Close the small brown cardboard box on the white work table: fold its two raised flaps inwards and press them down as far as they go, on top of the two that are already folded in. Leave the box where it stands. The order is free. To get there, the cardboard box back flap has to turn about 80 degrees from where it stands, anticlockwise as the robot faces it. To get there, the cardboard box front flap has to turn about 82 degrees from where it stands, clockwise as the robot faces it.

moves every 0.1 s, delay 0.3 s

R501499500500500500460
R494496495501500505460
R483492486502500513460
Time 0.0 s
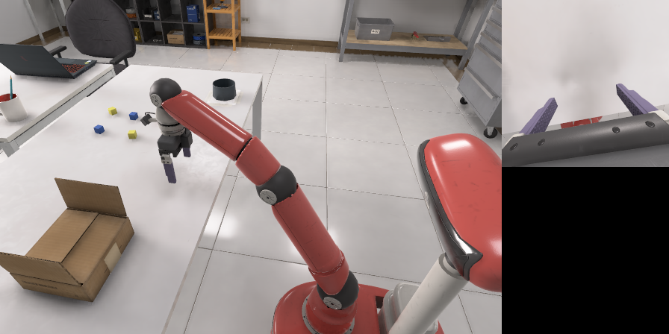C540 R449643419500600500518500598110e516628385

R473486476503500518460
R464481468504500520460
R458479465504500521460
R458477465504500521460
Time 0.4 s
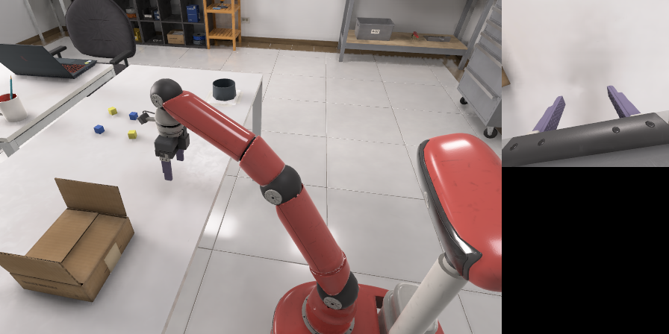C540 R444641415489599502519500598072e519626383

R459477466504500521464
R459477466504500521500
R463478468503500520500
R469481473503500519500
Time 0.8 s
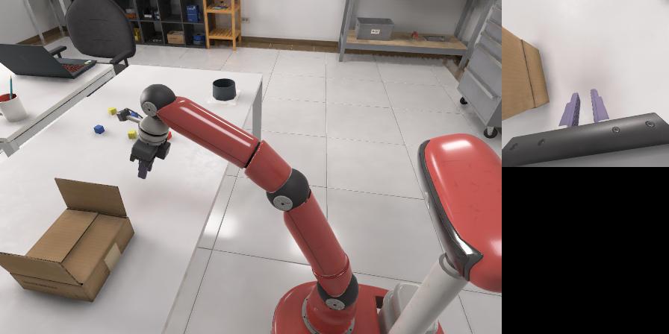C540 R427632401461592508519500598014e522622376

R480487483502500514500
R492493493501499507500
hold
hold
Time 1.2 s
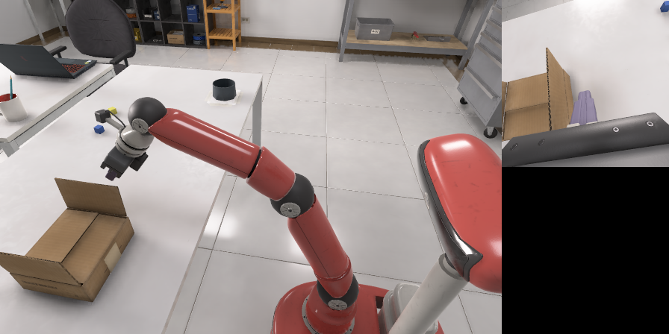C540 R412624388438577512519500598000e524621370

hold
R501499500
hold
R502498501
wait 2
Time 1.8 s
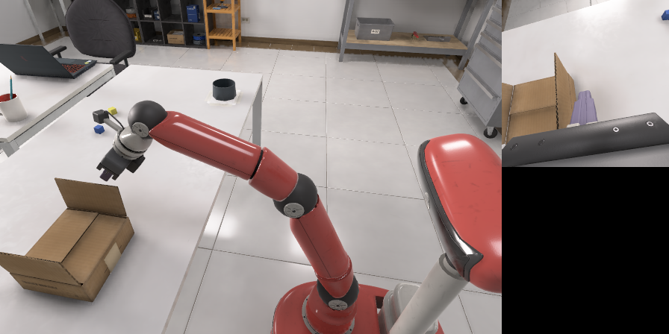C540 R411624387435575512518500598000e525620369

hold
R499500488
R496500475
R495499467
R495500466
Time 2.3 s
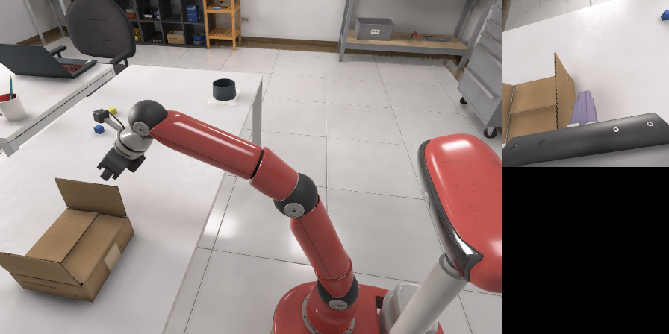C540 R411623388435575512518500598000e525620369

R495506465
R495515466
R496523472
R497527479
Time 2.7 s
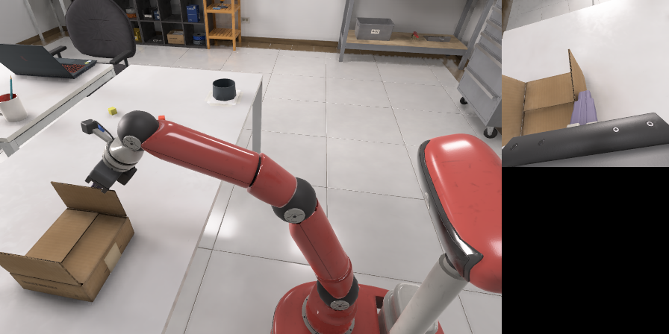C540 R409623375435575512518500598000e524620365

R498524487
R499519493
R501513498
R501509500
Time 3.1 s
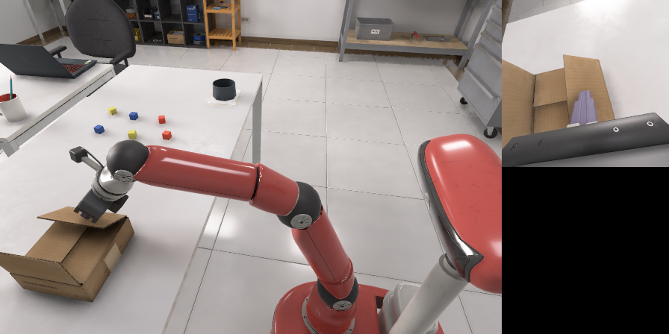C540 R407632363435575512518500598000e526619361

hold
hold
hold
R501496502
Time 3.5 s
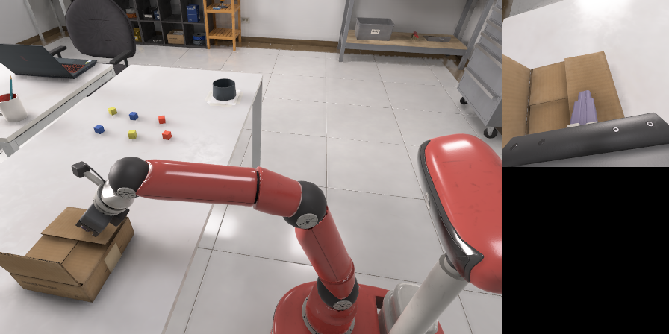C540 R406638361435575512518500598000e528619360

R502490503
R502488504
R502487503
R501479494500498503500
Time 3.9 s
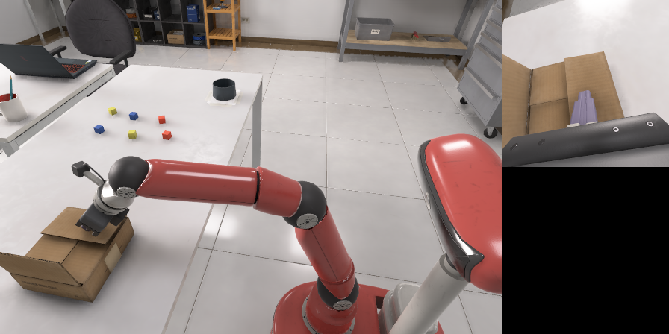C540 R406637361435575512518500598000e528619360

R501470482501496506500
R502464469501494507500
R501464461501494507500
R500467455500495507500
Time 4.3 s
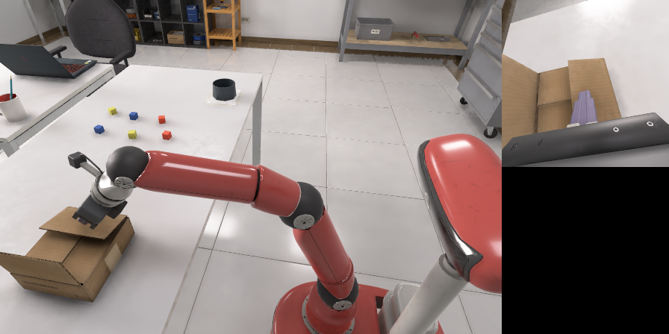C540 R407630360433573511516501599000e527619360

R500471452500495507500
R499476448500494507500
R498484448501494507500
R494502452501495507500
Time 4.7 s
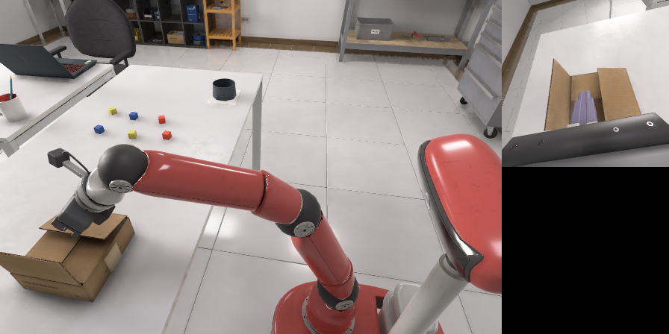C540 R407616342426566506508501600000e525620356

R492519460500495507500
R491530477500496505500
R493531492500498503500
R496520501
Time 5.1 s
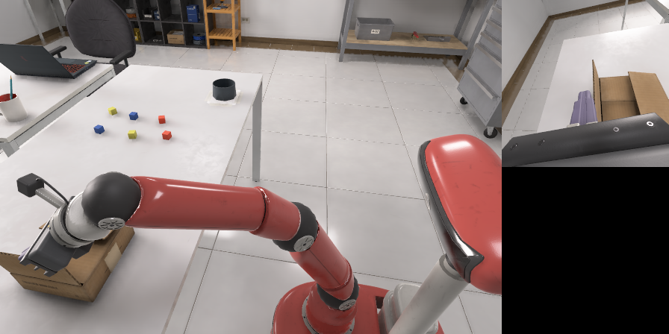C540 R405614321419559500500500600000e522622349

R500506501
hold
hold
hold
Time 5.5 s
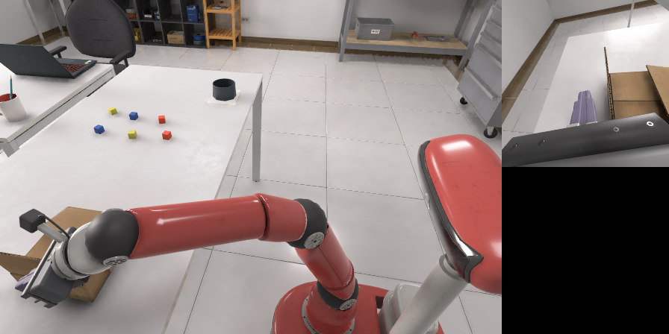C540 R402624317417556498498500600000e527620349

hold
hold
R501499502
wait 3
R503498513
R505498526500501500500
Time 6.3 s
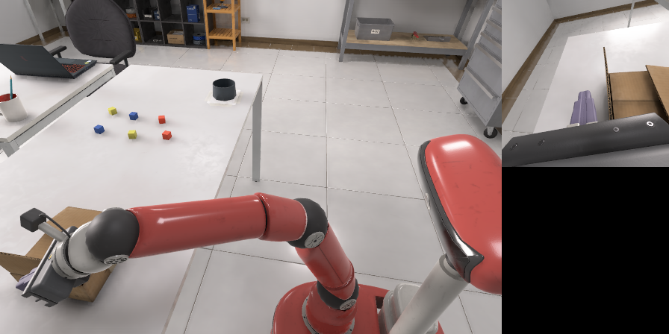C540 R402624317417556498498500600000e527620349

R508497536
R508500537
R508506537
R507514534
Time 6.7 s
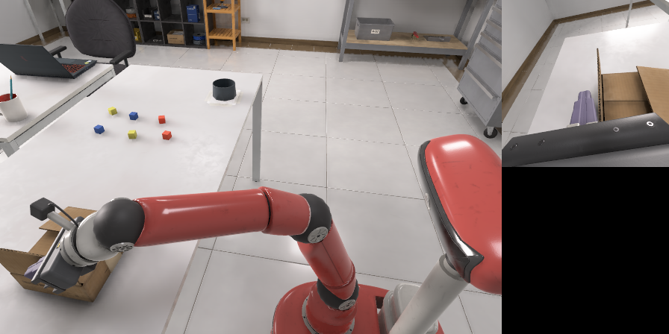C540 R403624324417556499498500600000e529619352

R507522529
R506527522
R504525514
R502520508
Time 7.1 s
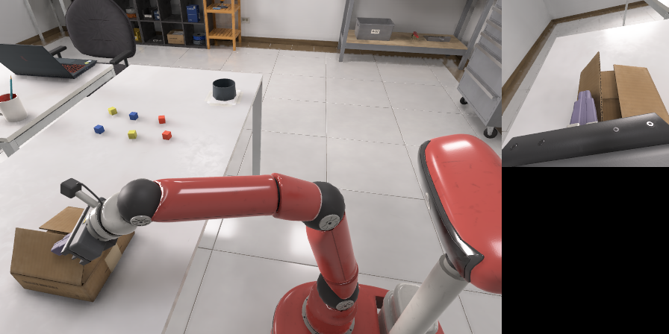C540 R406628339417556499498500600000e536616357

R502514504
R501508503
R501500501
R500494500
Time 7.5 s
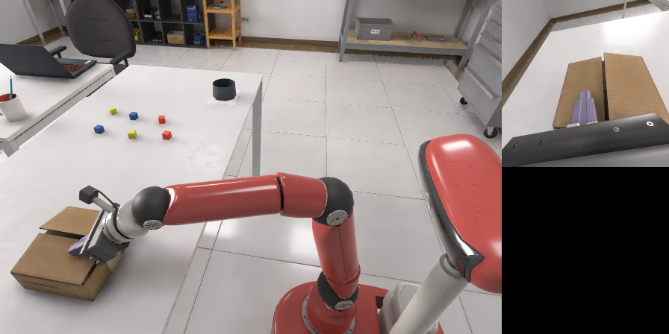C540 R407637344417556499498500600000e541615359

R500491499
R500491499
R500492499
R500491498
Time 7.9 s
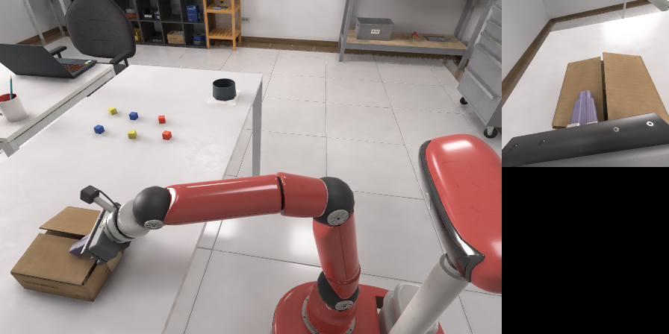C540 R407636344417556499498500600000e541615359

R501486498
R501481499
R501486500
R501494501
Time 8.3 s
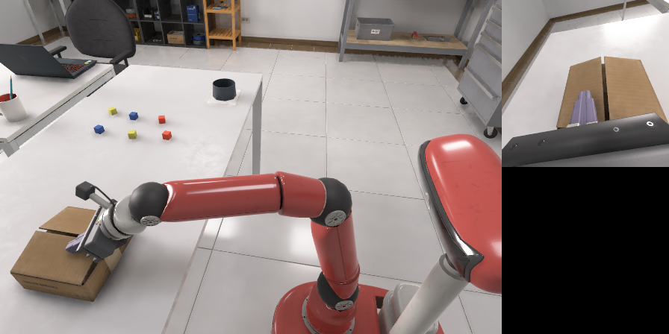C540 R407633343417556499498500600000e540615359

hold
hold
R509485500500500501540
R518471500500500501540
R529461501499500500540
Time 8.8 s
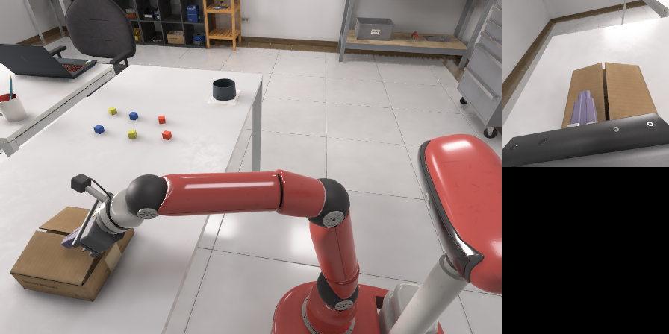C540 R407629343417556499498500600000e539615359

R535462502499500500540
R536467502500500500540
R531475501500500500540
R518486501500500500540
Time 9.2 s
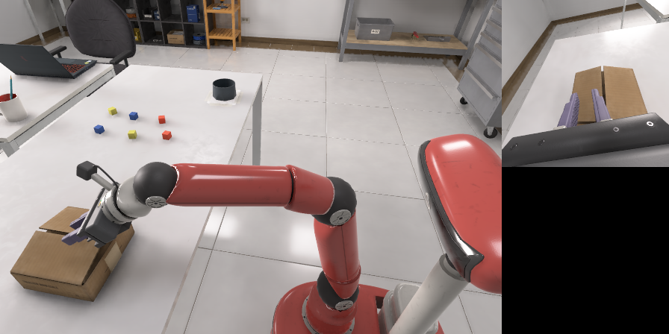C540 R413619343417556499498500600032e543614359

R507495501500500500535
hold
hold
hold
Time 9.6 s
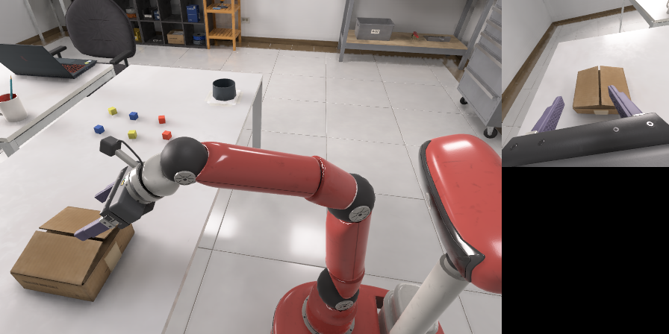C540 R425609343417555499498500600089e552613360

hold
hold
hold
hold
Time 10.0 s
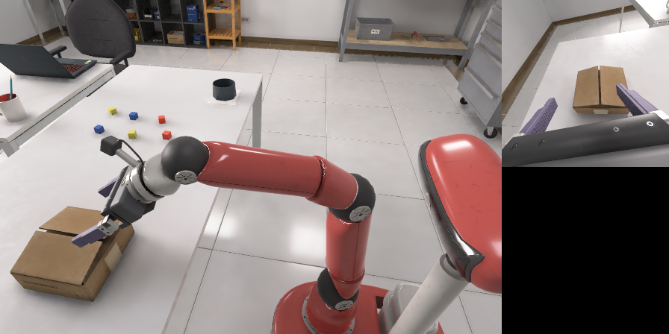C540 R425609343417556499498500600110e552613360

hold
hold
hold
hold
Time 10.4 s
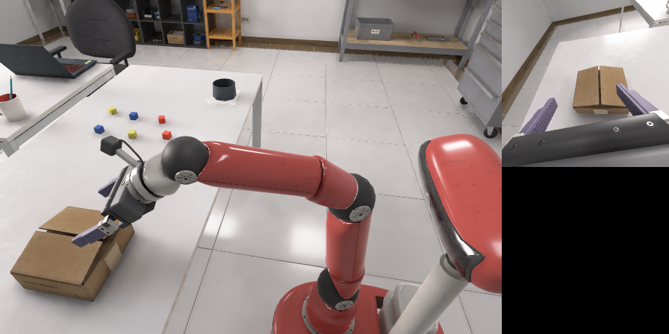C540 R425609343417556499498500600110e552613360

hold
hold
hold
hold
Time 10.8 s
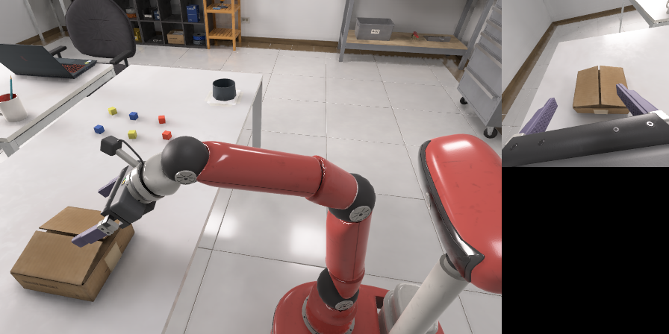C540 R425609343417556499498500600110e552613360

done
